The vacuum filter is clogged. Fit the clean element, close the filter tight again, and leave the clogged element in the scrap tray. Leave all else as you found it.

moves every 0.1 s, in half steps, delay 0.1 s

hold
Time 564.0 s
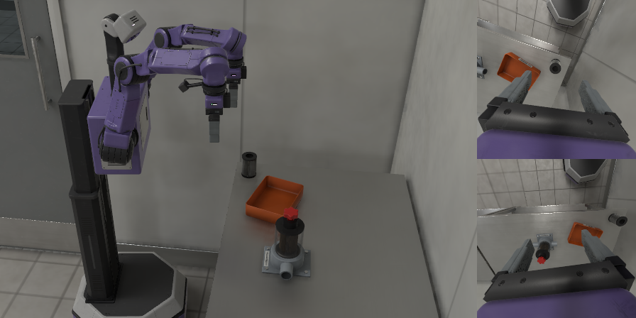C533 R489708603501600500497500600094e423679649 L501726692499600500498500600094e440691745

hold
Le513504512
Le522508521
Le527510524
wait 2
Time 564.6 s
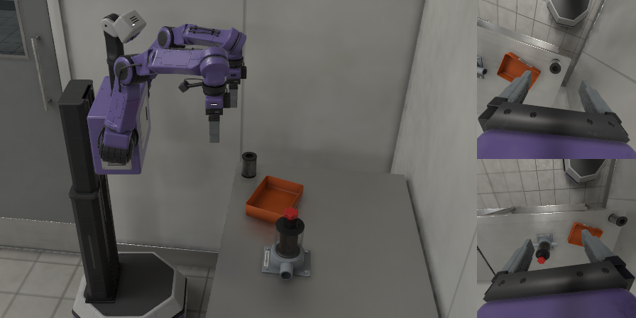C533 R489708603501600500497500600094e423679649 L501726691499600500498500600094e443692748

hold
hold
B500500498
B500500493
B500500484
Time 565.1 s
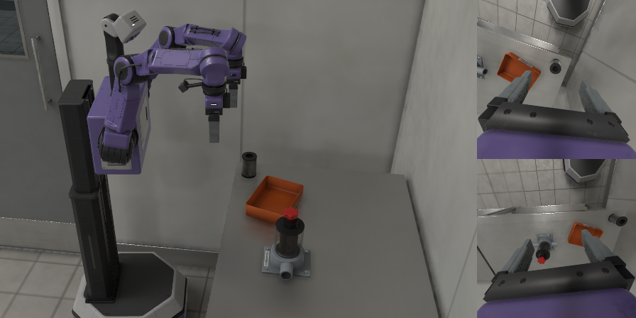C533 R489708603501600500498500600094e423679649 L501726691499600500498500600094e444693748

B500500475
R497500498 B500500467
B500500460
R497500498 B500500452
L498500499 B500500445
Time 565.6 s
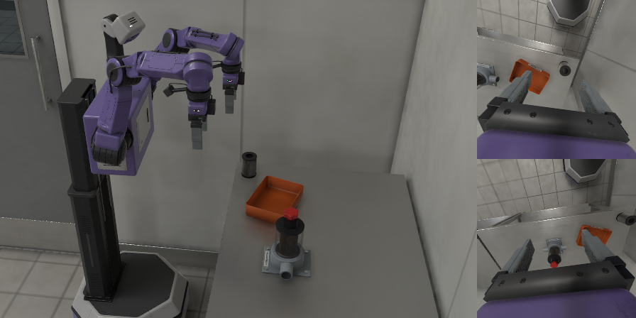C533 R477708592501600500509500600094e417679645 L499726678499600500510500600094e447693743

B500500439
B500500433
R497500498 B500500428
L498498499 B500500424
L498498499 B500500420
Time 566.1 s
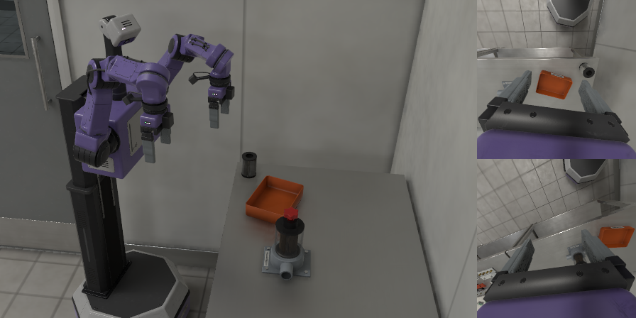C533 R447708573501600500532500595094e403679640 L489726652499600500533500594094e454693727

B500500417
B500500415
B500500414
B500500414
B500500415
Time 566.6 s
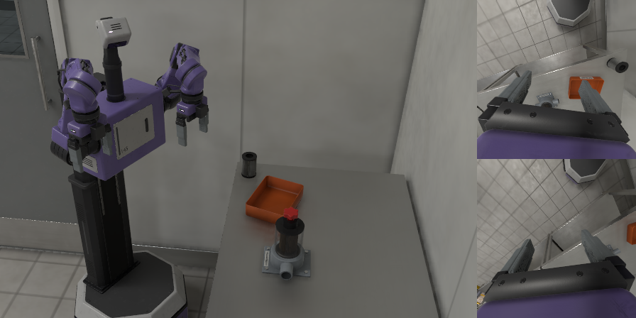C533 R404708561501600500559500581094e382679637 L468726623499600501560500580094e458693705

B500500416
B500500418
B500500421
B500500426
B500500430
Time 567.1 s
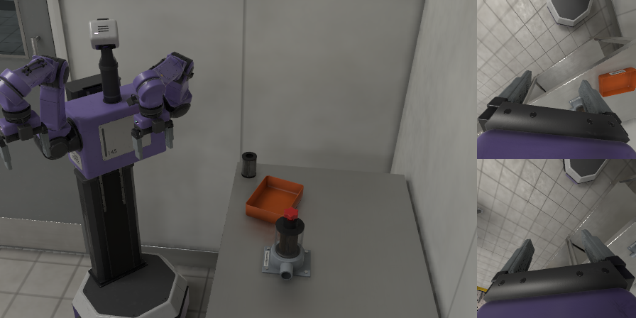C533 R361708562501600500580500560094e362679642 L440726602500600501581500559094e455693684

B500500436
L502500501 B500500441
B500500448
R503498500 B500500455
B500500463
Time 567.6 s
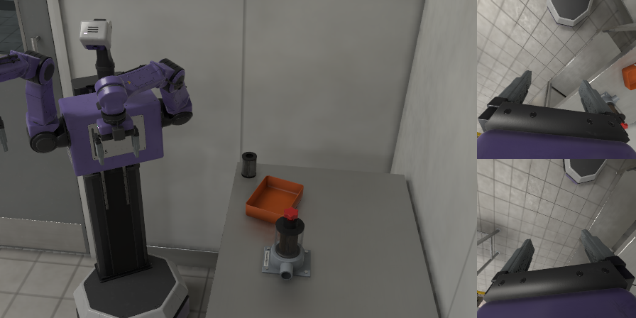C533 R330708571500600499591500541094e348679649 L416726593500600501592500540094e448693669

L503500502 B500500471
R504500501 B500500480
B500500488
R504500501 L504500501 B501500495
B506500499
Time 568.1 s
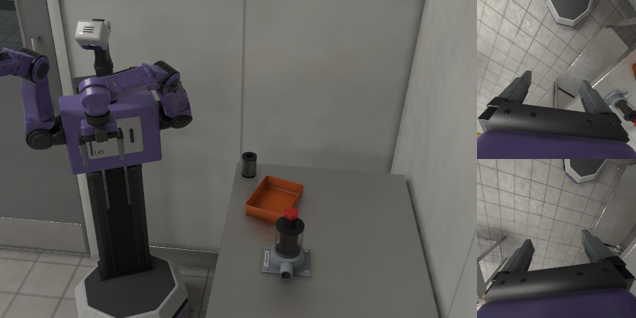C533 R320708576500600499594500533094e343679652 L407726591500600501595500532094e444693663

B515500501
B526500501
B535500501
L503504490 B544500501
B552500500
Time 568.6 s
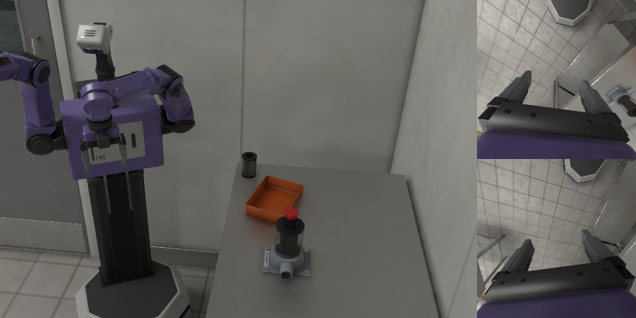C533 R324708565500600499594500533094e346679643 L412726580500600501595500532094e448693654

R502500497 B558500500
B563500500
B567500500
B570500500
B572500501
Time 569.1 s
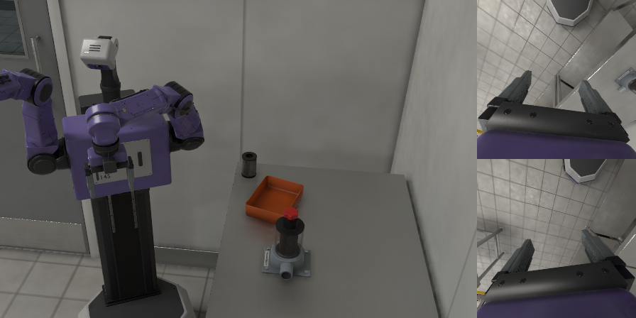C533 R334708534500600499594500533094e356679614 L422726549500600501595500532094e458693624

B571500501
B569500500
B565500500
B561500500
B555500500
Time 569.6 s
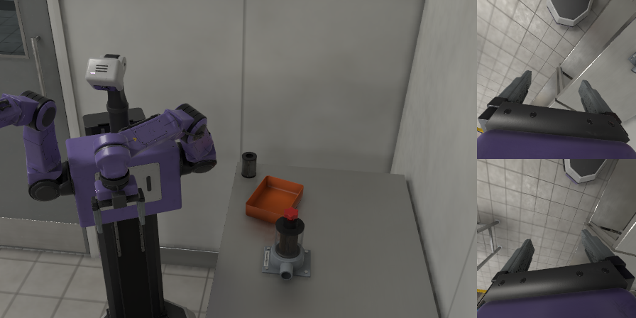C533 R347708499500600500594500533094e368679579 L434726514500600501595500532094e470693590

B548500500
B539500500
B530500500
B521500500
B511500500
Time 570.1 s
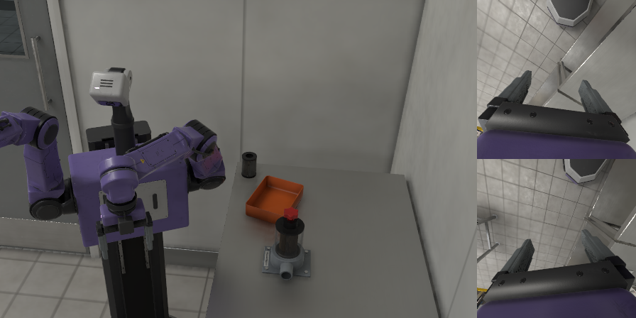C533 R354708478500600500594500533094e376679557 L442726494500600501595500532094e477693568

B503500503
B500500511
B500500521
B500500532
L507502497 B500500542
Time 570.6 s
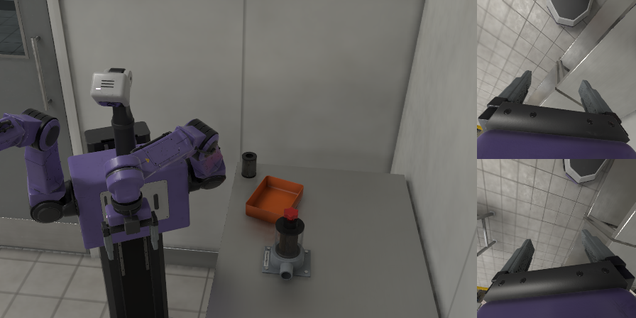C533 R359708475501600499593500537094e379679553 L446726494500600501593500536094e480693567

R507500497 B500500552
B500500560
B499500567
B500500572
L502500501 B500500577
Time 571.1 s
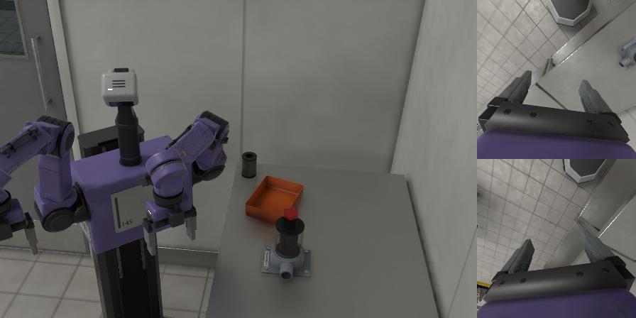C533 R388708465500600500583500556094e390679546 L470726502500600501584500555094e486693579

R503500500 B500500581
B500500583
B500500583
L500498503 B500500582
B500500580
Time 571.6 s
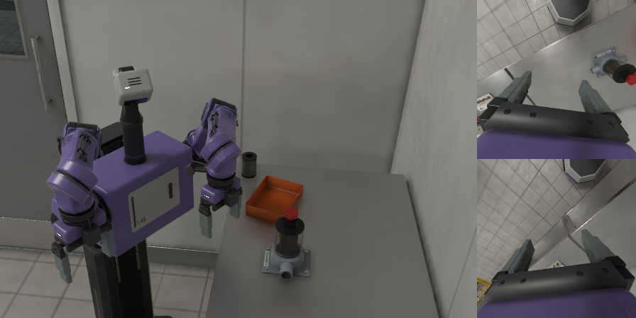C533 R432708463500600500563500577094e409679540 L499726521499600501564500577094e492693600

B500500575
B500500570
B500500564
L497500500 B500500556
B500500547
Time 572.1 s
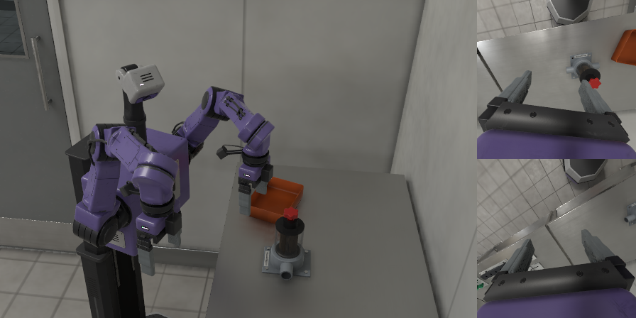C533 R469708471500600500541500591094e427679540 L518726545499600500542500591094e491693620

R497500498 B500500538
R497500498 B500500528
R497500498 L498500496 B500500517
R497500498
hold
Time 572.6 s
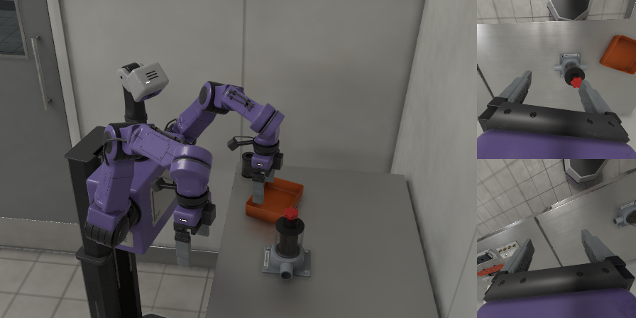C533 R483708477501600500531500595094e435679541 L524726556499600500532500595094e489692629

R497500498
hold
hold
hold
R500498500 L500498500
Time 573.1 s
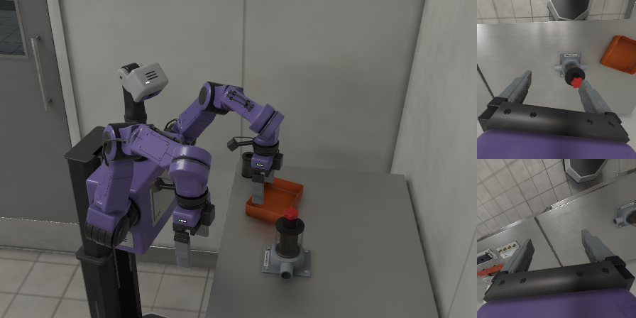C533 R482708476501600500531500595094e435679541 L524726556499600500532500595094e489693629

R500490500e500490500 L500490500e500490500
R500476500e500476500 L500476500e500474500
R500456500e500458500 L500456500e500458500
R499440502e500448497 L499440502e500450497
R499436502e499446494 L499436502e498448496
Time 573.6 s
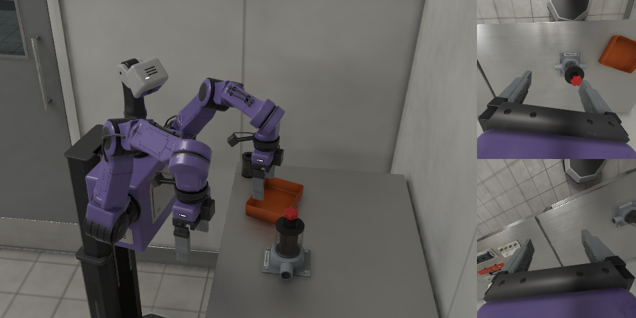C533 R482703476501600500531500595094e435676541 L524721555499600500532500595094e489689628

R499438502e498448496 L499438502e498450496
R500446500e500450497 L500446500e500450497
R500450500e500450500 L500448500e500450500
R500452500e502450501 L500452500e502450501
R500452500e502450501 L500452500e502450501
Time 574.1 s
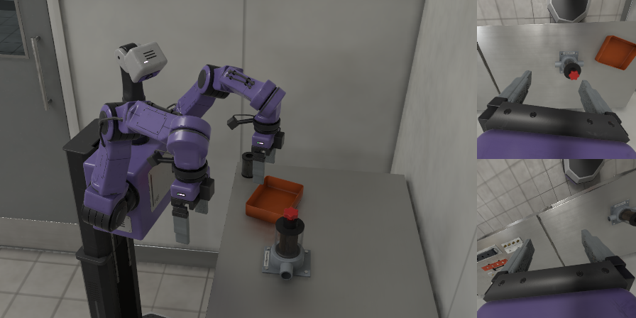C533 R482690476501600500531500595094e435664541 L524708555499600500532500595094e488678628

R500454500e500450503 L500456500e500448503
R500466500e501452506 L500466500e501450506
R500482500
hold
hold
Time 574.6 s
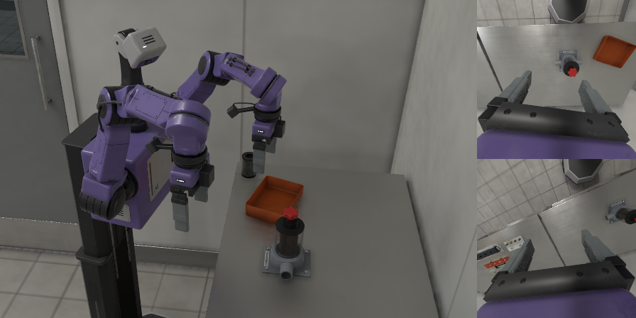C533 R482683476501600500531500595094e435654541 L524701555499600500532500595094e489668628

L502498501
hold
hold
L499502509
L499506522
L501514543
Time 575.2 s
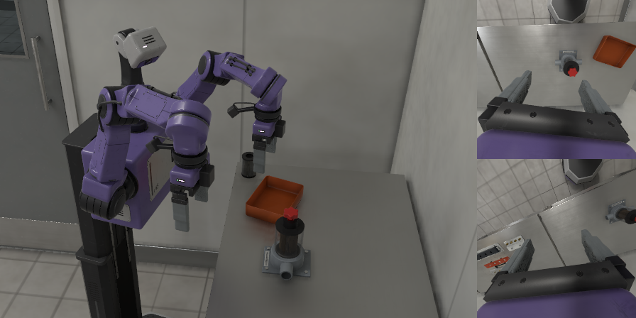C533 R482683476501600500531500595094e435654541 L524701556499600500532500595094e489668629

L504520562500502500500
R500498503 L504528584
L502532597
L502534603500502500500e503478608
L504534604
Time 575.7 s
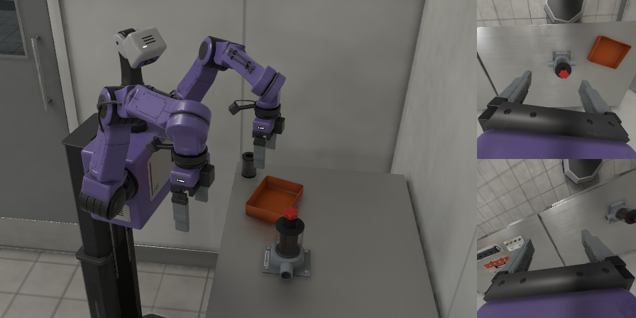C533 R482683476501600500531500595094e435654541 L525706569500600500533500594094e488661644

L502532603
L502532603502502501500e509506605
L502534603502504501500e521520608
L504538604e532538614
L504542604e528544611
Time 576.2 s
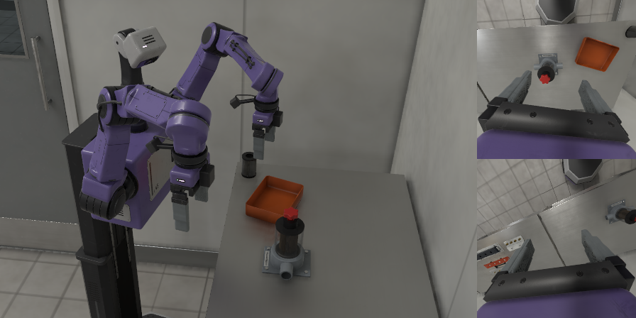C533 R482683476501600500531500595094e435654541 L525713591500600500534500594094e490661668

L505548602e528556609
L503552598502502501500e520556603
L503556596e512560597
L502558593e511570594
L503562591e506574588
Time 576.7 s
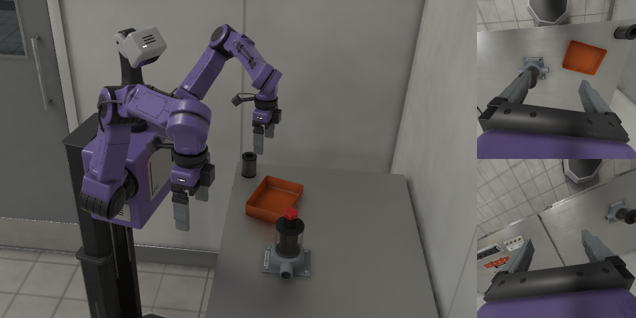C533 R483683477501600500531500595094e435654541 L526724613500600500536500593094e495672692

L505560592e498576585
L507558593e492584583
L504556594502502501500e488596582
L501556594e481602578
L501554587e479602566
